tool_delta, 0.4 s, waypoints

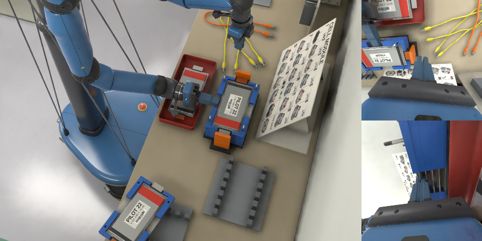R 105 1606 967, 95 0 -32, 0 100 0, 1. L 189 1482 1131, 5 100 -3, 56 0 83, 4. Base. Camera 1677, -1 87 48, 100 2 0

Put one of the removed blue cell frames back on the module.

R499500499500500500506 L500500500500500500503 B500500500
